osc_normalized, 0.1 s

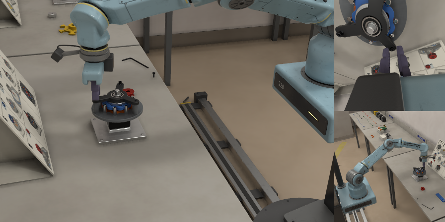R 729 31 120, 0 0 -100, 28 96 0, 15. Base. Camera 921 1212 743, -26 -83 -49, -96 29 2

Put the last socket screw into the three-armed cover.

[0.001, -0.009, 0.035, 0.000, 0.001, 0.062, 0.58, 0.000, 0.000, 0.000]
